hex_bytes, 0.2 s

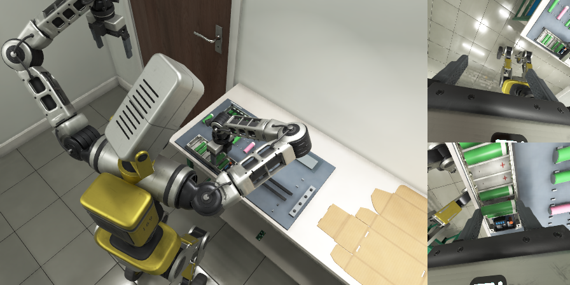R 42 1020 687, 0 100 0, 68 0 74, 64. L -324 628 854, 0 100 0, 90 0 -44, 110. Base. Camera 1076, 1 80 60, 100 -2 0

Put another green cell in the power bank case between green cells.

7FE7F98078007FC7EA825800800800800800800000800800800
